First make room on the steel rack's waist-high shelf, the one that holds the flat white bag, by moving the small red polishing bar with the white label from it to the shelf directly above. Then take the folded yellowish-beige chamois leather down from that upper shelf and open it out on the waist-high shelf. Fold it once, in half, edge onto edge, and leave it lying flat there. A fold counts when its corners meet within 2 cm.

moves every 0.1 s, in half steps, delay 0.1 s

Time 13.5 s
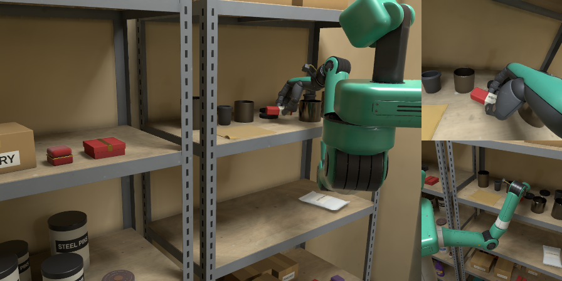C514 R569562630453587515482474595027t521533653i530581655m505579654

hold
R498506504497498499500
R496516509492496498500
R494522513488494496500
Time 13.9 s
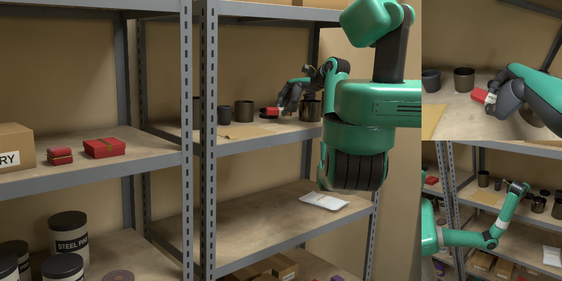C514 R568564631453588512480477595027t521533653i530581655m505579654

R491526512488494496500
R494526509491496496500
R498524504494498499500
R498516501
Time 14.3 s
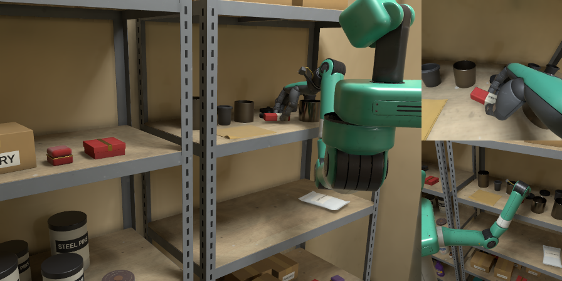C514 R567569633455589504476484596027t521533653i530581655m505579654

R500506500
hold
hold
Rt506518496
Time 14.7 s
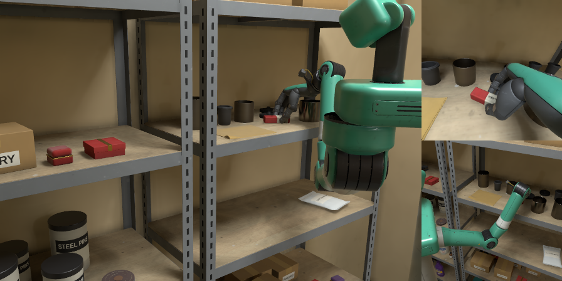C514 R567570633455589504476484596027t521533653i530581655m505579654

R500500500t503509499i499492498m500499500
Rt499500500i500501500m500501500
Rt499499500
Rt499499500i500501500m500502500
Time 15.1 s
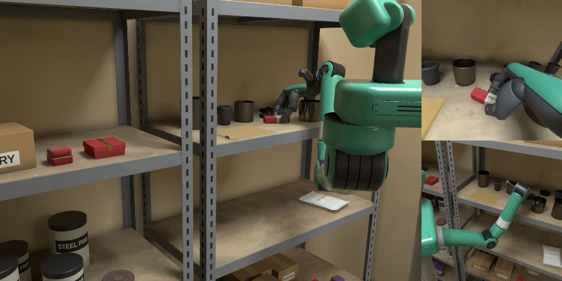C514 R567570633455589504476484596031t521531653i530583655m505580654

Rt500498500i500501500m500502500
Rt500497500i500503500m500504500
Rt500491500i500511499m500511500
Rt500493500i500509499
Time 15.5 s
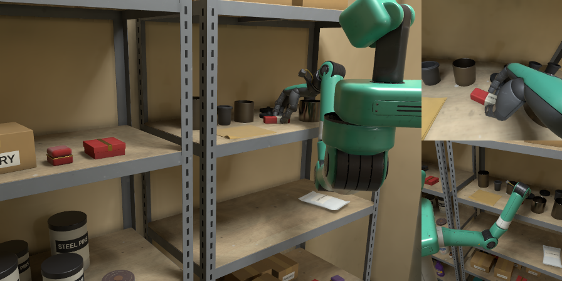C514 R567570633455589504476484596039t521527653i530587655m505585654

Ri500506499
Rt500498500i500501500m500503500
Ri500499500
Rt501498500
R501484497506500501500t501492500i500505500m500506500
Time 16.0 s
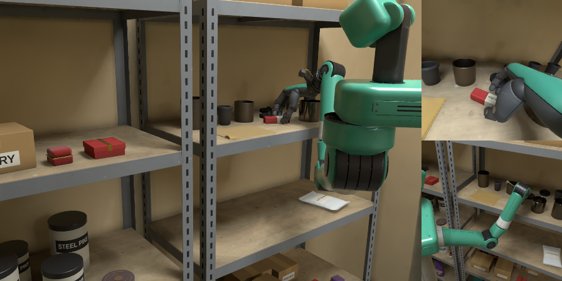C514 R567570633455589504476484596049t521524653i530592654m505592654

R503462493514500503500t501484500i500511500m500512500
R506454472519494505500t500486500i500514500m500514500
R509462447518482503500
R511476430518474498500t499498500
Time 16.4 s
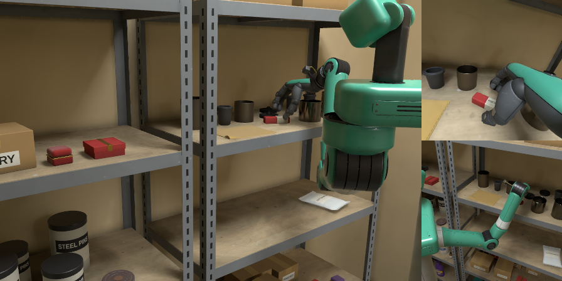C514 R568563629453587511473473593075t522510653i530604655m505605654

R506488423517468497500
R501498422517466497500
R500504427515466498500
R496506429515466498500
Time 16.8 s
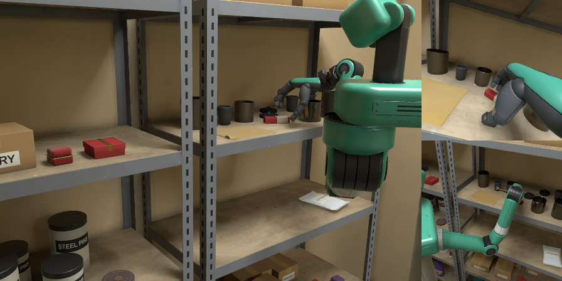C514 R569561612452587513453462580078t521509653i530607655m505607654

R494508433517466497500
R490512438517466497500
R486516440515466498500
R485518446516466499500
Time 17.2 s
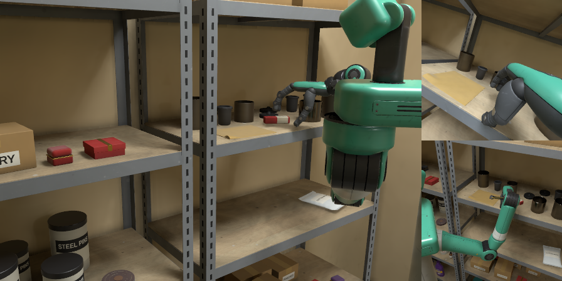C514 R567563596451586513432453557078t521509653i530607655m505607654

R483520449518466498500
R476522458518468498500
R472522466517468501500
R473520475514472500500
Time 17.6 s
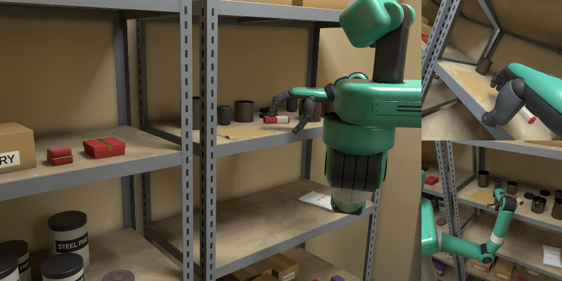C514 R562567587449585514421447532078t521509653i530607655m505607654

R474516485512478500500
R482510494507486500500
R493504500
hold
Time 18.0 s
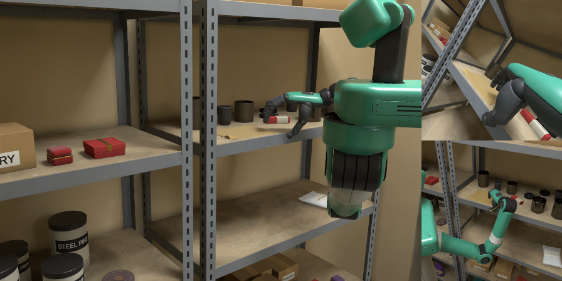C514 R558570585447584513418446520078t521509653i530607655m505607654

hold
R497522502500500496500
R496542505497500492500
R496542505497500492500
R498530501t500502500i500498500m500498500
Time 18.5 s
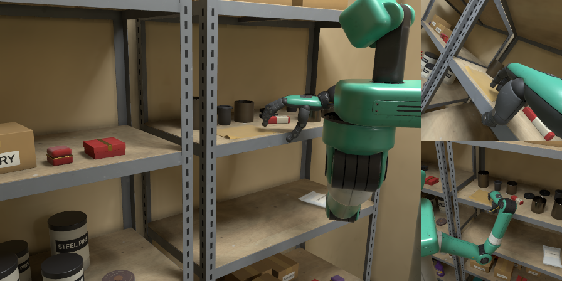C514 R557576586450586512416449521078t521509653i530607655m505607654

R498516497499502498500t500505500i500497500m500499500
R498502497500504500500t500503500m500498500
R498500497500506500500t500504500m501499500
R497500495499506498500t501510500i500492500m501496500
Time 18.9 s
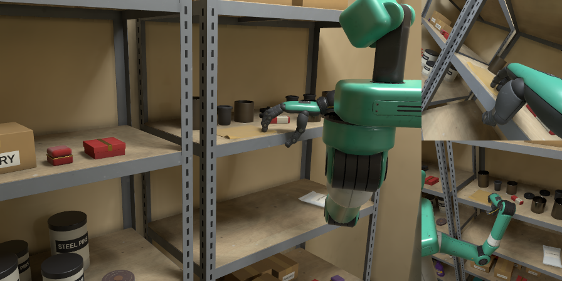C514 R557578585451586513417449522074t521512653i530606654m505607654

R499498494499506498500t500504500i500495500m500495500
R499498494500506500500t500504500i500495500
R500498496500506500500i500495500m500495500
R498498497499506498500t500503500i500495500m500495500
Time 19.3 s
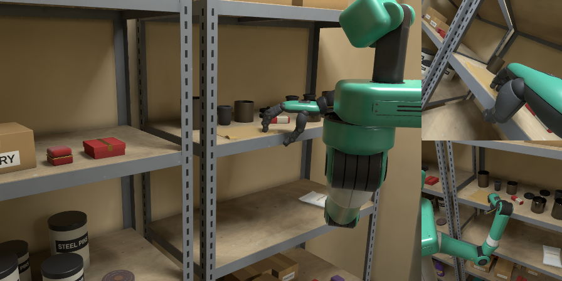C514 R557578584452586515418449526065t522518653i530602654m505603654

R499498494501506497500i500495500m500495500
R499498494502508499500t500503500i500495500m500495500
R500498496500508500500t500503500i500495500m500495500
R500498496497506499500t500503500i500495500m500495500
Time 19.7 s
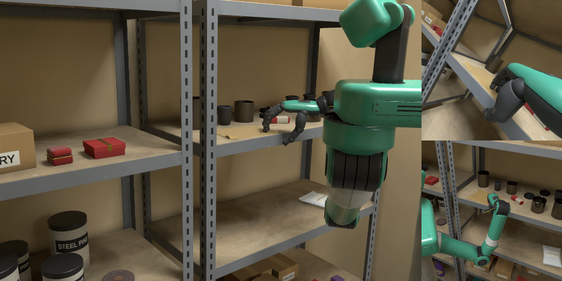C514 R556577584453586518419450530058t522521653i530598655m506599654

R500498496499508498500t500503500i500495500m500495500
R499498494500508500500t499503500i500495500m500495500
R499498494500508500500t499503500i500495500m500495500
R500500496500508500500t500503500i500495500m500495500
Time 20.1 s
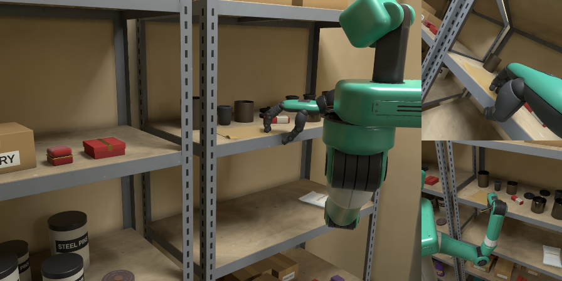C514 R556576582454586521421450535049t521524653i530593655m506594654

R501500494501508502500t500504500i500495500m500495500
R503500493503510505500t500504500i500495500m500495500
R502502492506512510500t500504500i500494500m500494500
R502504492507512515500t500504500i500494500m500494500
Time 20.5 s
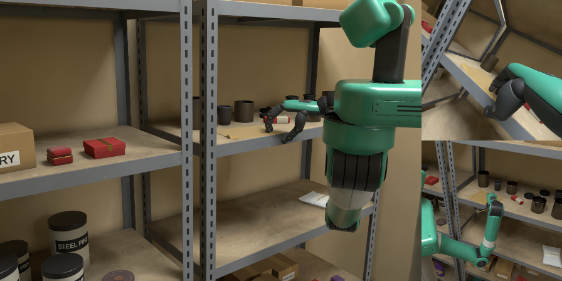C514 R556576581453584526426447540041t521528653i530588655m506590655

R504504491508512516500t500504500i500494500m500494500
R504504491511512517500t500504500i500494500m500494500
R505506492514512519500t500504500i500493500m500494500
R506506491516510523500t500504500i500493499m500493499
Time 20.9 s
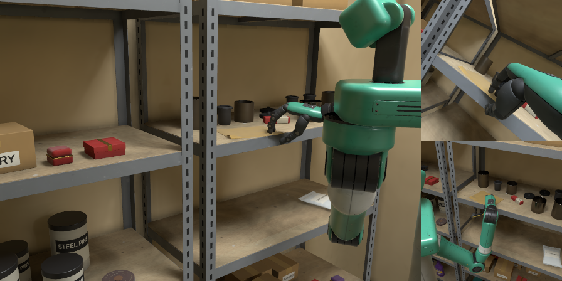C514 R557576580446576536437435542031t522533653i530583655m505584655

R508506490516504525500t500504500i500493499m500493499
R509508492518502524500t500504500i500494499m500493499
R507504496512500516500t500504500
R503498498504500507500t500504500i500494500m500494500
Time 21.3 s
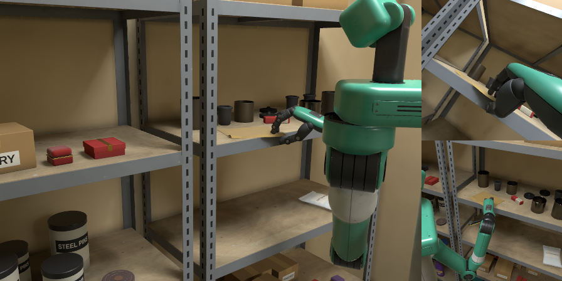C514 R558577578435560547451420535021t522537653i530578655m505579655

R500496500t500505500m500499500
R499496498t500505500i500495500
Rt499505500i500494500
Rt499505500i500494500
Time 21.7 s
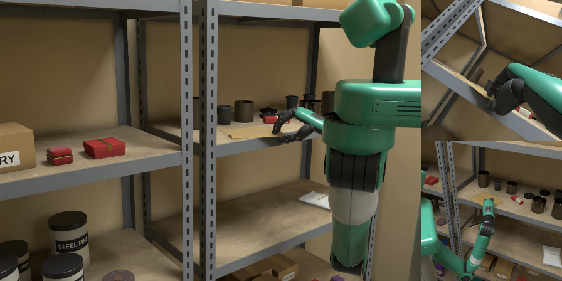C514 R558576578434559547452419534011t522543653i530572655m505577655

Rt500505500i500493500
Rt500506499i500492499
Rt500507499i500491498
Ri500495498
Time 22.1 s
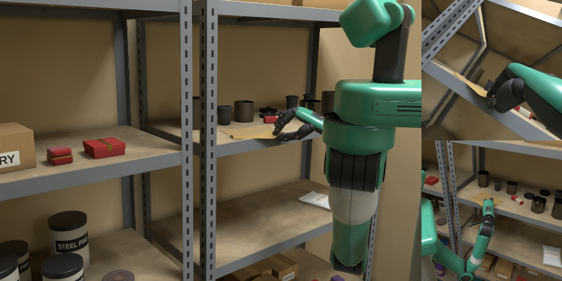C514 R558576578434559547452419534007t521546654i530568656m505577655

R500500500t500505499i500494498m501497499
Rt502515495i499487496m501494498
Rt503524490i499480492m501491496
Rt503529488i498477490m500490496
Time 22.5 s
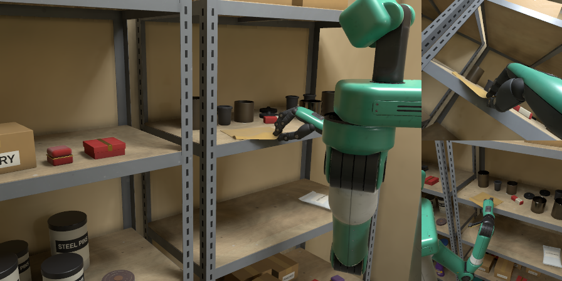C514 R558576578434559547452419534004t521547654i530566656m506575655

Rt503529488
Ri496479491m500494498
hold
hold
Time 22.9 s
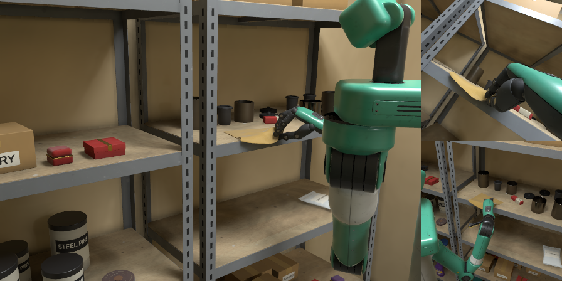C514 R558575578434559547452419534000t519551652i531565656m505571653

Ri499478491
hold
hold
hold
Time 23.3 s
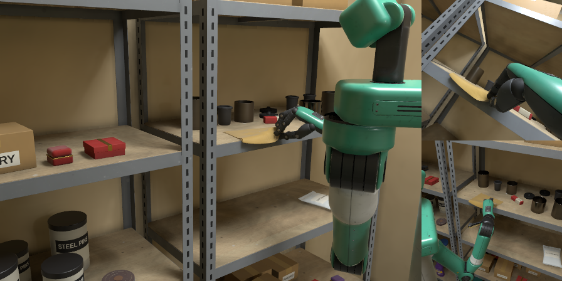C514 R558575578434559547452419534000t516550652i527565655m505572653

R499500503500498500500
R501486502501492502500
R504472502501484502500
R506462501500478504500i502477491
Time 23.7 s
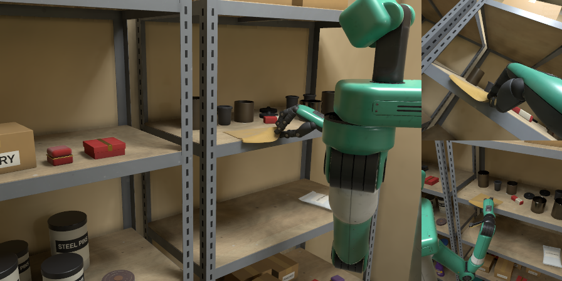C514 R559572578431558543451418530000t515550652i527565655m506570653

R509454499501476506500
R511448498503476505500m501494498
R512440497502476503500
R513428494502480503500
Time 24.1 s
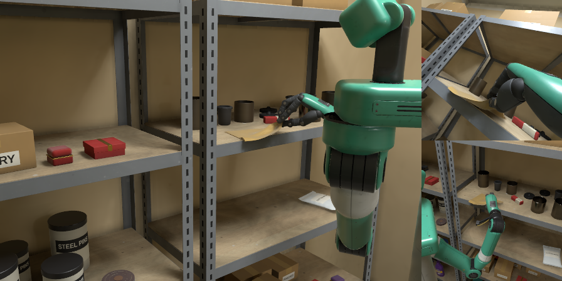C514 R561561577422555531449416520000t516550652i528564655m506569653

R515420491502486503500t509527489
R515430491501492502500m500495497
R512446493499496503500
R504472495499498503500
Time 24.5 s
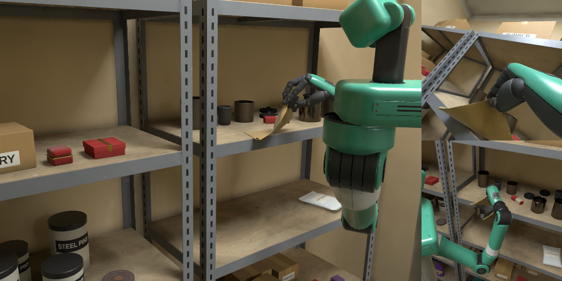C514 R564545575419553525449415516000t516550652i528564655m506569653

hold
hold
R500500500
hold
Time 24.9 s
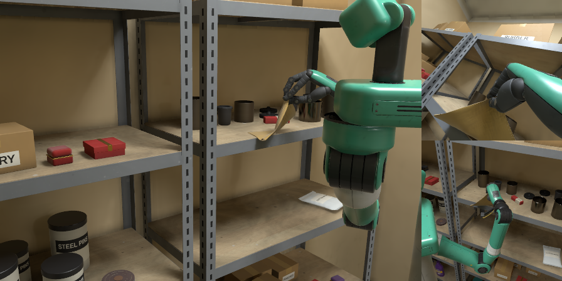C514 R564545574419553524449415515000t516550652i528564655m506569653

hold
hold
R513478483
R527462464500502500500
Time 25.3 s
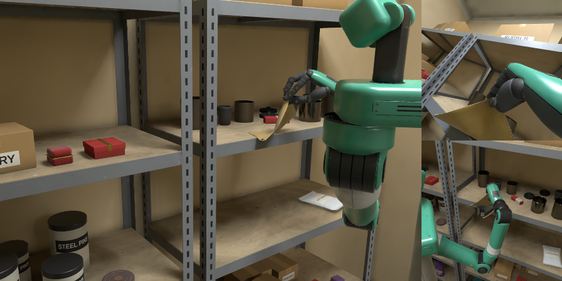C514 R565543573419553524449415515000t516550652i528564655m506569653

R534470456500504496500
R533496458501508490500
R522542479500510486500
R509584499499510484500
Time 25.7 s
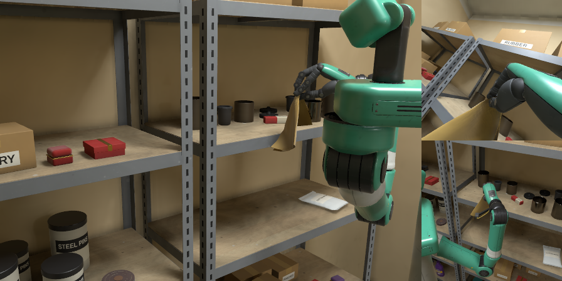C514 R572543565424558530445419518000t516550652i528564655m506569653

R499604510500510481500
R501606509500510481500
R501604509499510479500
R502604511499510479500
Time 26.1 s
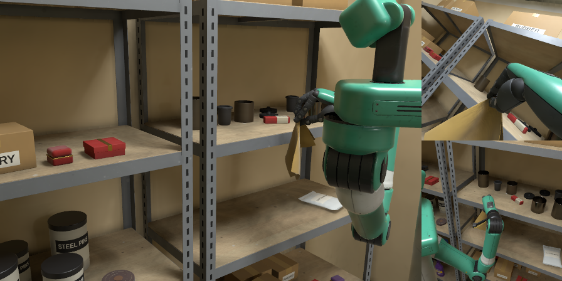C514 R572567568435568535436427523000t516550652i528564655m506569653

R502602511499510479500
R501602509499512479500
R501604509498512478500
R501604509498512478500
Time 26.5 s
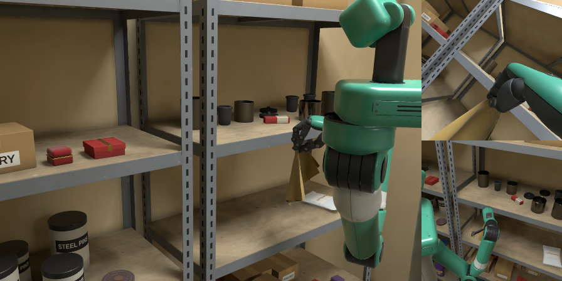C514 R573591570450577540428437529000t516550652i528564655m506569653

R500602507498510478500
R500602507498510478500
R501604509498512478500
R500604507496512479500
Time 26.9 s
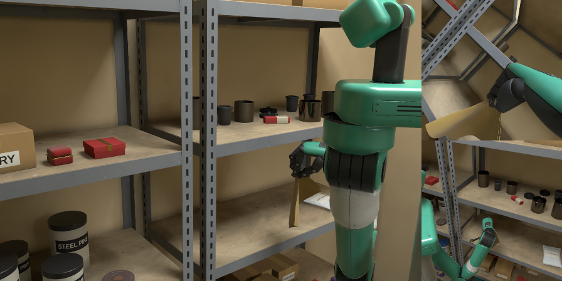C514 R574615572466584542421450536000t515550652i528564655m506569653

R496600512497510480500
R489596521497510480500
R476582536495512484500
R462568549496514490500
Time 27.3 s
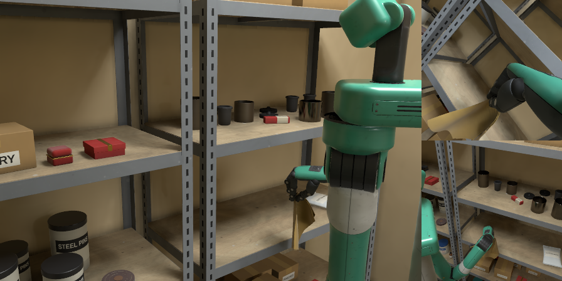C514 R572636577481589541419462544000t515550652i528564655m506569653

R453560557496514493500
R453554560497512495500
R450544564498512497500
R447534563502512499500
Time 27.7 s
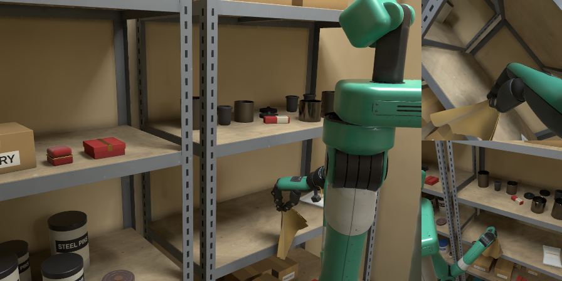C514 R562649590489591539422468553000t515550652i528564655m506569653

R446528564503510501500
R446526564501510502500
R444528565499508498500
R443530564498506497500
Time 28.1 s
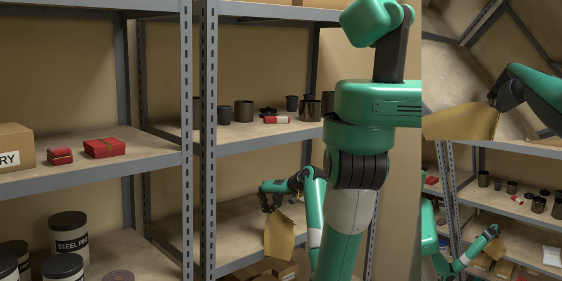C514 R552655603493592539425469558000t515550652i528564655m506569653

R445532563497506495500
R446534562494504494500
R445534560493500493500
R446536557490500492500
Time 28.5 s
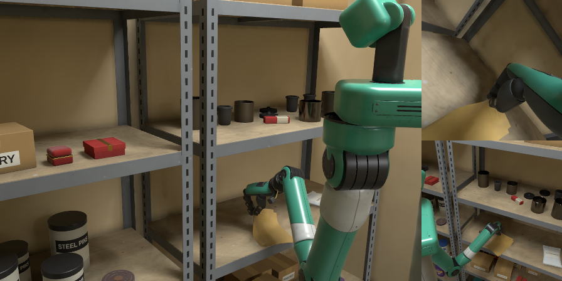C514 R539665617500594534425478562000t515550652i528564655m506569653

R447536552489498493500
R449538546487496494500
R452534540487494494500
R462526533490496495500
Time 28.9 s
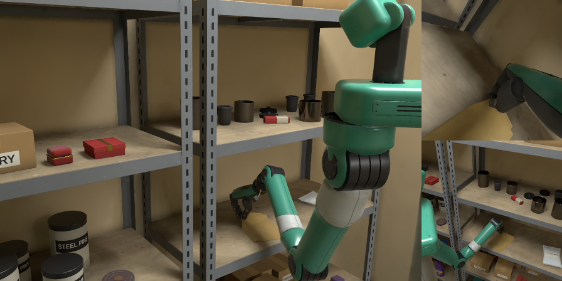C514 R528674627506597524422489561000t515550652i528564655m506569653

R477512519
hold
hold
hold
